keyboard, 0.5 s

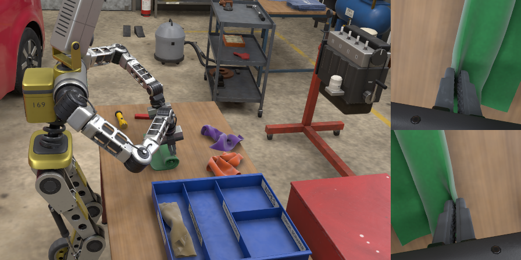R -20 1070 1700, 19 96 19, 95 -23 22, 4. L -71 1072 1904, 25 96 -8, -95 23 -22, 7. Base. Camera 1130, 4 49 87, 100 -7 0

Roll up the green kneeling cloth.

R> a24 r2 s5 i2 l10 x4 L> a22 r2 s6 i2 l10 x1
